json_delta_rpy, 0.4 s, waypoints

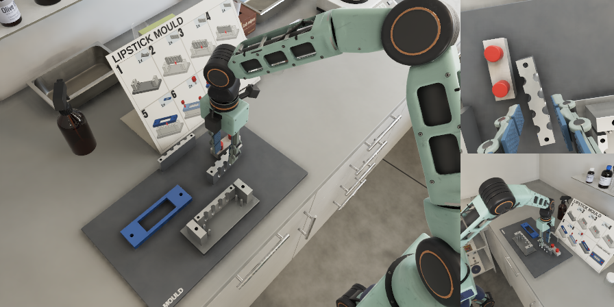R 559 34 988, 0 0 -100, -98 -18 0, 40. Base. Camera 118 411 1785, 43 -39 -81, -67 -75 0

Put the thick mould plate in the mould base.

{"arm": {"position": {"x": 1.0, "y": -1.0, "z": -21.6}, "rotation": {"roll": -0.4, "pitch": 0.2, "yaw": 0.0}}}
